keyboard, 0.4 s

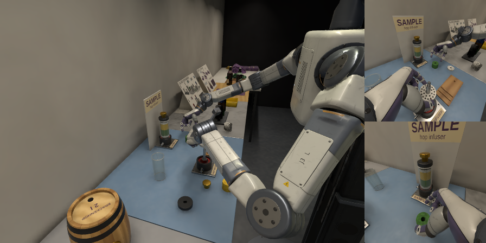R 21 526 1017, -8 80 -60, -99 0 13, 41, tips 15 8 125, 15 85 125, 6 44 74, -10 40 66, -22 39 59. L 83 458 750, 42 80 43, 73 0 -69, 28, tips 16 -17 125, 15 -75 125, 6 -45 62, -10 -43 56, -22 -42 51. Base. Camera 608, -1 42 91, 100 4 0

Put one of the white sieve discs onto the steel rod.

L> d1 f10 s1 x15
